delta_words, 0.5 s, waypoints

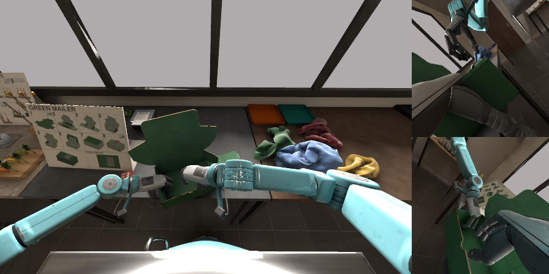R -47 485 201, -14 99 10, -89 -17 43, 31, tips 15 24 125, 21 70 125, 4 70 125. L -157 594 227, 37 92 14, -86 40 -33, 51, tips 61 32 105, 20 -34 107, 6 -34 102. Base. Head 0 49. Camera 1454, 0 75 66, 100 0 0

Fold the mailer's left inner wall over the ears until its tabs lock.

R right 28 up 5 away 44 tipnear 3 cw 19 tipright 2 close 1t500500500i500500500m500500500 L down 12 near 2 tipaway 0 close 1t499501500i500500500m499502497 B500500500 E501500
